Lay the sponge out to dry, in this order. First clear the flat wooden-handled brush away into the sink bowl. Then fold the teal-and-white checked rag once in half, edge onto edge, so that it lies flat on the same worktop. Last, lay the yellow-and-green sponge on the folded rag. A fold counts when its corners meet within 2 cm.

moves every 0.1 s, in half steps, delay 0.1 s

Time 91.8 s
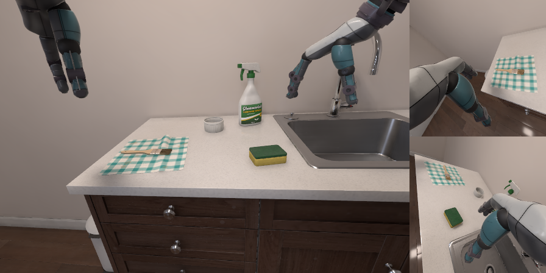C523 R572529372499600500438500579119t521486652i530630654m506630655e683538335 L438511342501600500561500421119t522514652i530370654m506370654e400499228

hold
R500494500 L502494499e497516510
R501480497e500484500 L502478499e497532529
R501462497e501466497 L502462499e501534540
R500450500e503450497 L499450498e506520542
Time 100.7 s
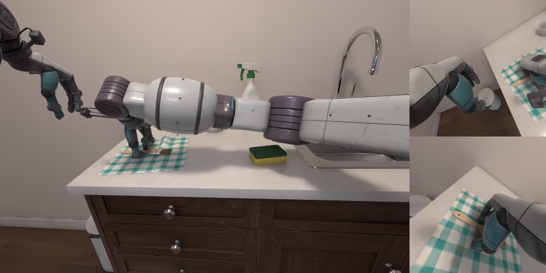C523 R442577402500600500513500599018t524531634i526584636m508554593e551543363 L392533395500600500499500400053t522478653i530406655m506405654e419514267

Rt500504500i500496500
Rt500506500i500494500
hold
Ri501494500
Ri501495500
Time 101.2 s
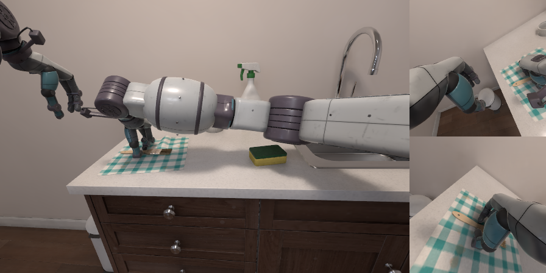C523 R442577402500600500513500599009t524537634i526578636m508554593e551543363 L392533395500600500499500400053t522478653i530406655m506405654e419514267

Ri501495500
Rt500502500i500495500
Rt500503500i500495500
Rt500504500i500495500
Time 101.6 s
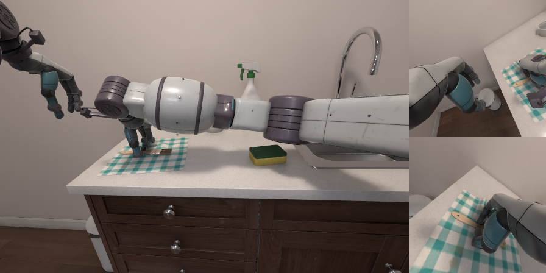C523 R442577402500600500513500599004t524539634i527572636m508554593e551543363 L392533395500600500499500400053t522478653i530406655m506405654e419514267

Rt500501499i500499499
Rt501503498i501497498m500500499
Rt501506497i501494497m500499496
Rt501507497i501493497
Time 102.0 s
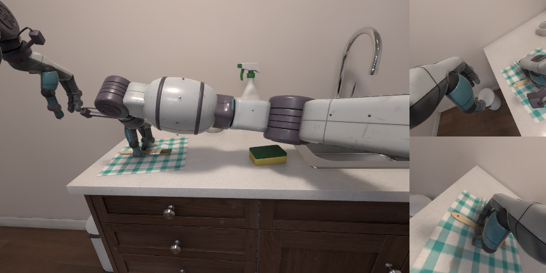C523 R442577402500600500513500599003t524540633i527571636m509554591e551543363 L392533395500600500499500400053t522478653i530406655m506405654e419514267

Rm500500496
Rm500500496
Rm500500496
Rm500500496
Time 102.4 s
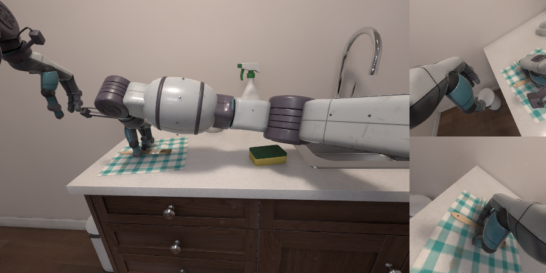C523 R442577402500600500513500599002t524540633i527571636m509554586e551543363 L392533395500600500499500400053t522478653i530406655m506405654e419514267

hold
Rm500500496
R500496500
R500488500m500500496
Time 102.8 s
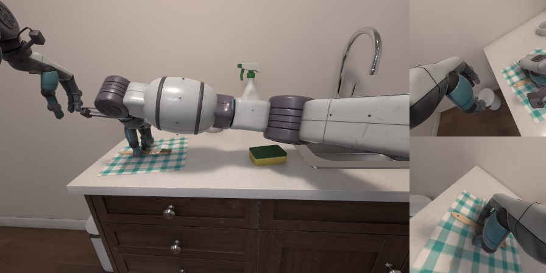C523 R442577402500600500513500599002t524540633i527571636m509554581e551543363 L392533395500600500499500400053t522478653i530406655m506405654e419514267

R500482500
R499478498m500501498
R500468500e498478505
R500454500e496470506
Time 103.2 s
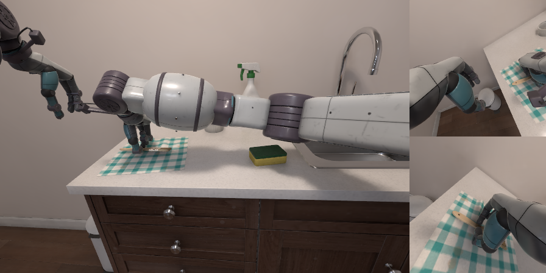C523 R442571402500600500513500599001t524541632i527571636m509555579e551540363 L392533395500600500499500400053t522478653i530406655m506405654e419514267

R501446502e495470504
R500452500e494474502 L500498500
R500466500
R500484500
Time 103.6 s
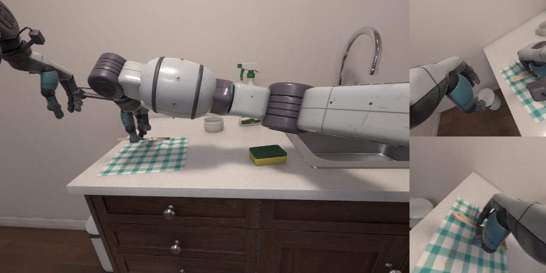C523 R442563402500600500513500599001t524541632i527571636m509555579e550535364 L392533395500600500499500400053t522478653i530406655m506405654e419514267

hold
hold
hold
R522488501
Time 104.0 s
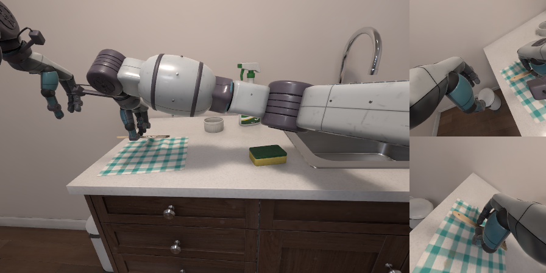C523 R442562402500600500513500599001t524541632i527571636m509555579e550535364 L392533395500600500499500400053t522478653i530406655m506405654e419514267

R545476501
R575470503
R596470502e590494528 L503498501
R609476504e609470532
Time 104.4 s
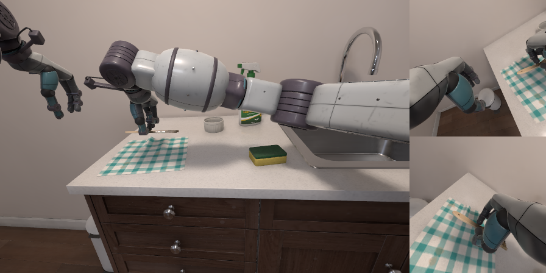C523 R458556403500600501513500599001t524541632i527571636m509555579e563534368 L392533395500600500499500400053t522478653i530406655m506405654e419514267

R611486503496500499500e623442531
R613494503e625438524
R616498504e624462514 L499500498
R616500504e618486505
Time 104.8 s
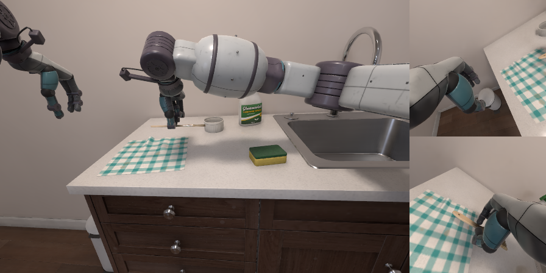C523 R482555403499600500513500599001t524541632i527571636m509555579e588524373 L392533395500600500499500400053t522478653i530406655m506405654e419514267

R616502504496500499500e614498498
R615502502e612500492
R615502502e610500487 L500500500
R615500502496500499500e608498481
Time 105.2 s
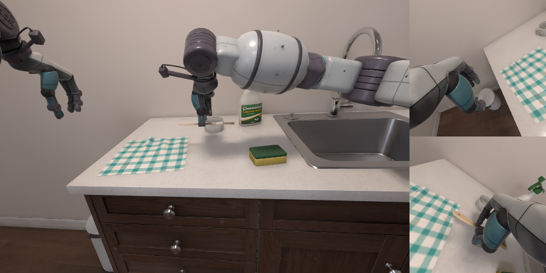C523 R506555404499600499513501599001t524541632i527571636m509555579e612524372 L392533395500600500499500400053t522478653i530406655m506405654e419514267

R616498504e612496475
R616500504e612498469
R615500502e610494463
R613500503497500499500e608488458
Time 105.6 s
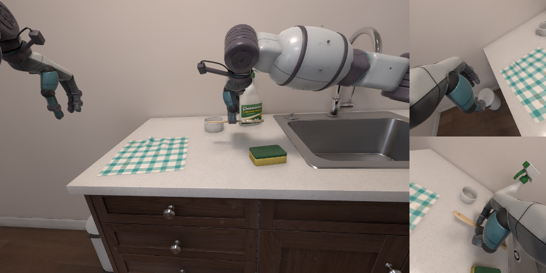C523 R527555404499600498513502599001t524541632i527571636m509555579e636524366 L392532395500600500499500400053t522478653i530406655m506405654e419514267

R615500502
R613500503497502499500
R613502503
R613500503496500499500
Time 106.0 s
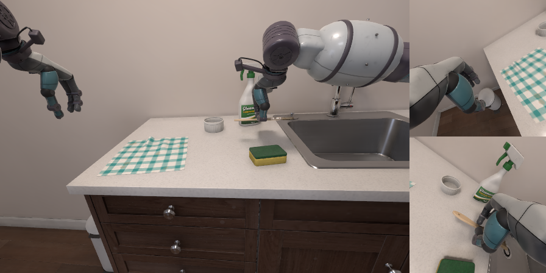C523 R554555405499600497513503599001t524541632i527571636m509555579e659521355 L392533395500600500499500400053t522478653i530406655m506405654e419514267

R613500503
R613498503
R613498503
R615500502498500501500
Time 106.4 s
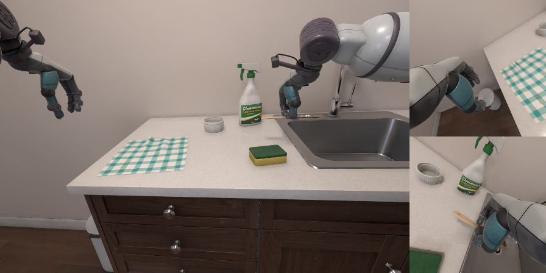C523 R575555405499600495513505599001t524541632i527571636m509555579e678517340 L392533395500600500499500400053t522478653i530406655m506405654e419514267

R613500501
R613500501497500499500
R613502503
R611510503498500501500e556476412
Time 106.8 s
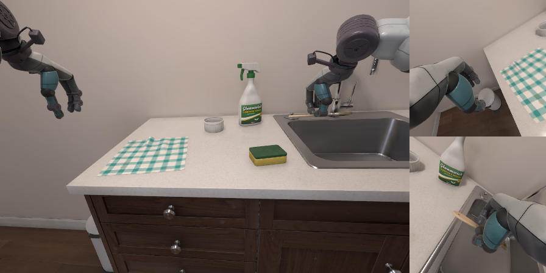C523 R602555406500600494513506599001t524541632i527571636m509555579e693511321 L392533395500600500499500400053t522478653i530406655m506405654e419514267

R607524503e547484418
R588552503494500502500
R566582502490500501500
R535602503488500502500
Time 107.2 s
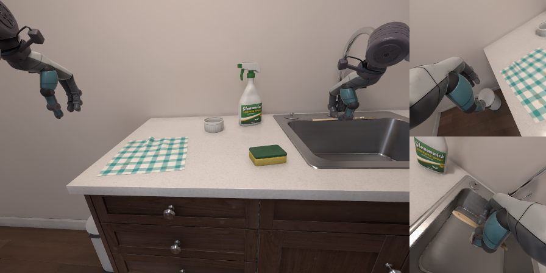C523 R618565406499600490512510599001t524542632i527571636m509555579e701508308 L392532395500600500499500400053t522478653i530406655m506405654e419514267

R514610504488502502500
R503614501490500501500e491508518
R500614500490500501500e488516526
R500612500490500501500
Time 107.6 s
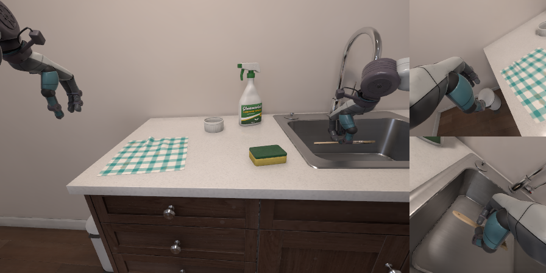C523 R620589406497598481513519597001t524542632i527571636m509555579e700509311 L392533395500600500499500400053t522478653i530406655m506405654e419514267

R499610503492500501500 L500498500
R502602499492500501500
R500586500492500501500
R500562500
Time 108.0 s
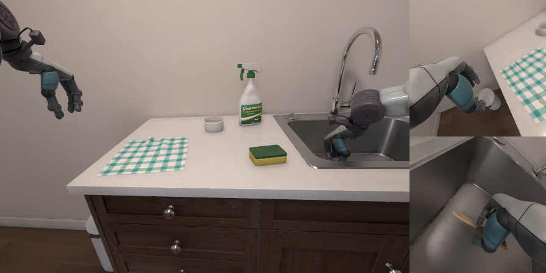C523 R620612406497596474512526596001t525542632i527571636m509555579e696511318 L392533395500600500499500400053t522478653i530406655m506405654e419514267

R499542498
R502530499
R500528500
R500520500
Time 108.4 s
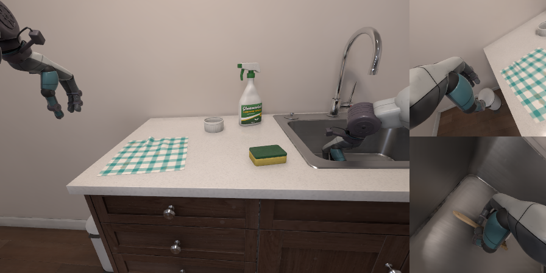C523 R620618406497597474512526596001t525542632i527571636m509555579e694513321 L392533395500600500499500400053t522478653i530406655m506405654e419514267

hold
R500504500
hold
Rt500504499i501496498m500501500 L501500502
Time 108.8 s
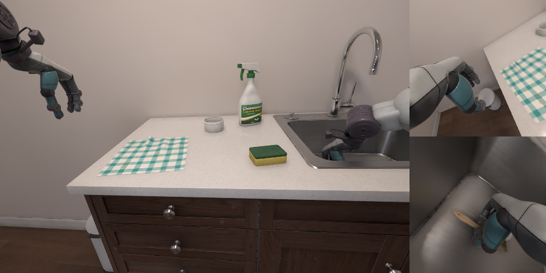C523 R620618406497597475513525596002t525540632i527570635m509555579e694513321 L392533395500600500499500400053t522478653i530406655m506405654e419514267

Rt500501500i500499500m500501500
Rt500499500i500501500m500499500
Rm500499500
Rt500499499i500502500
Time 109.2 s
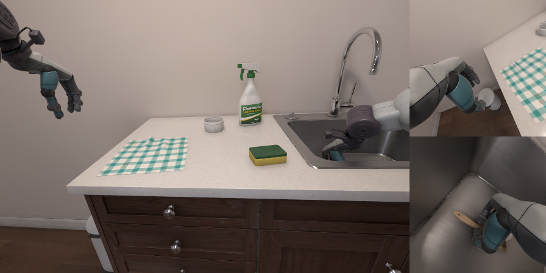C523 R620618406497597475513525596004t524538633i527570635m509555579e694513321 L392533395500600500499500400053t522478653i530406655m506405654e419514267

hold
Rt500497500i499505501
R500502500498500501500t500495501i498510501m500500504
Rt500495501i498512501m500500507
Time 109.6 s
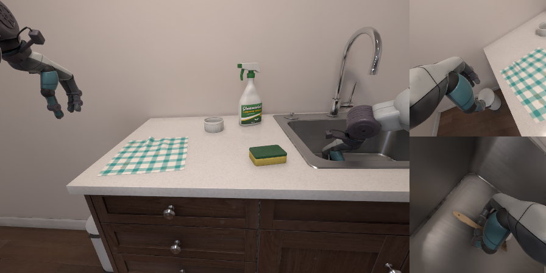C523 R620618406497597475513526596010t524534633i527575635m509555581e694513321 L392533395500600500499500400053t522478653i530406655m506405654e419514267

Rt500499501i498512501m500500507
R500502500t499500500i499511501m500500508
R500490500t500497500i498512501m500500507
R501472502t500493500i498515500
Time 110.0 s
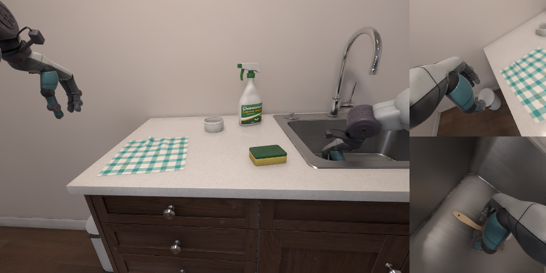C523 R620617406497597475513526596016t524533633i525586635m509554590e694512320 L392533395500600500499500400053t522478653i530406655m506405654e419514267

R501450502t500490502m500500503e508498487
R500434500t497489507i499506504e514496478
R500420500t496489513i498503510e514494478
R500416500t497489515i498502513
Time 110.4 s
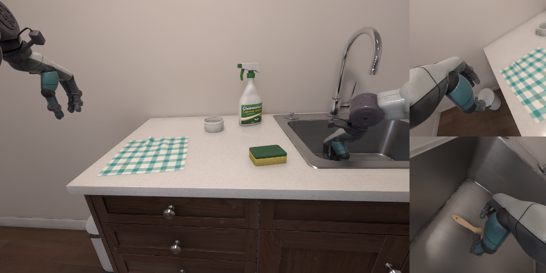C523 R620602406496597475512526596037t521518643i523598642m509554593e697511316 L392532395500600500499500400053t522478653i530406655m506405654e419514267

R499430503t500490513i499504514
R500454500t502490507i499509510
R500476500t502490503i500508505
R500490500t501491501i500512502
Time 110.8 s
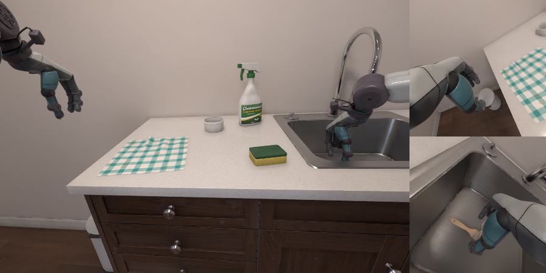C523 R620594406496597474512526596053t522507653i521607654m509554593e698510314 L392533395500600500499500400053t522478653i530406655m506405654e420514267

Rt500488500i500512500
Rt500488500i500513501
Rt499487499i500512499
Rt499491498i500507499
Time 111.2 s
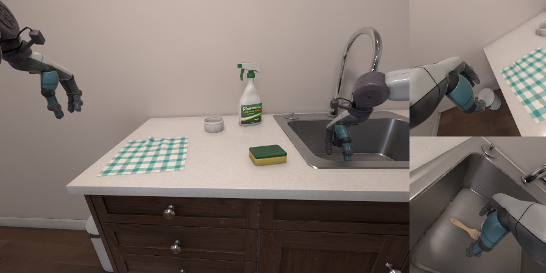C523 R620593406496596474512526596078t522490653i521624655m509554593e698510314 L392533395500600500499500400053t522478653i530406655m506405654e420514267

Rt499495499i502503499m500500508
Ri505505499m498510533
Rt500498500i507507499m497542556
Ri506507499m497571551
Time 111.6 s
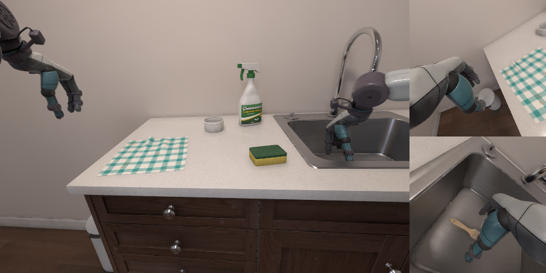C523 R620593406496596474512526596094t521486652i527627654m506575640e698510314 L392533395500600500499500400053t522478653i530406655m506405654e420514267

Rm499565528
hold
Rm501514499
hold
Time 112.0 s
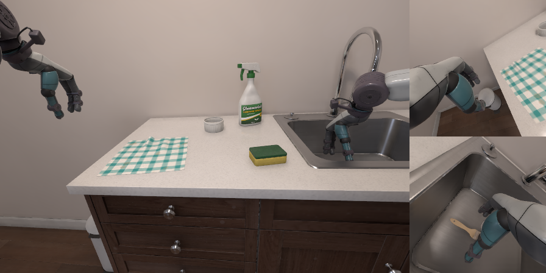C523 R620593406496596474512526596119t521487652i529628654m506629655e698510314 L392533395500600500499500400053t522478653i530406655m506405654e420514267

hold
Rm500501500
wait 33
R500476500502500499500 L503504501
R501446502 L506506500
